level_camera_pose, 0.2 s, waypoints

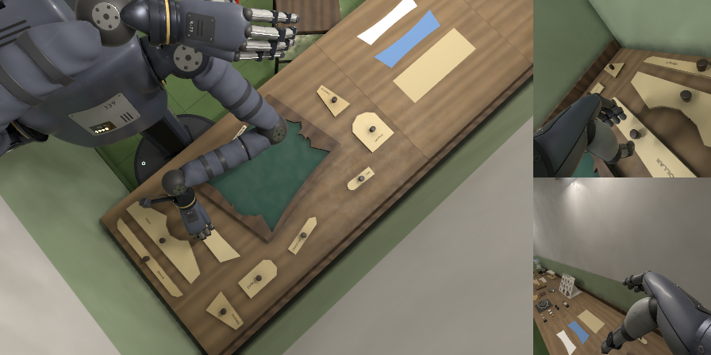R -6 482 343, 55 64 54, 82 -30 -48, 96, tips 15 -12 123, 21 106 124, 4 106 125, -13 107 122, -28 104 102. L -217 1113 42, 0 100 0, -35 0 94, 40, tips 15 -20 124, 21 -74 125, 4 -75 125, -12 -75 122, -27 -77 109. Camera 1181, 1 99 17, 100 -1 0
R498620336555564554582470452096t500500500i500500500m500500500r500500500l500500500 L446778260500600500465500594040t500500500i500500500m500500500r500500500l500500500

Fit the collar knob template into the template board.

L446782261500600500465500594036t500496500i500503500m500501500r500502500l500502500
